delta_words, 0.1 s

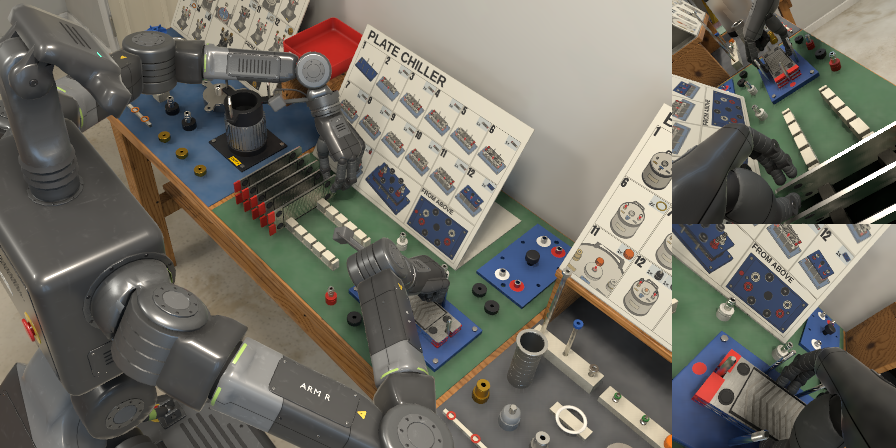R 140 1065 772, 4 100 -1, 76 -3 65, 55, tips 15 12 124, 24 81 125, 6 81 125, -10 43 56, -22 42 51. L -6 1049 1052, -11 99 -8, -65 -1 76, 14, tips 15 -32 124, 24 -61 125, 7 -62 125, -10 -40 66, -22 -39 59. Base. Camera 1103, 0 75 67, 100 0 0

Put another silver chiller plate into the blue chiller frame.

R right 0 tipnear 1 close 15t500511499i499494499m500495499r500500500l501499501 L right 0 open 1t500500500i500500500m500500500r500500500l500500500 B500500500
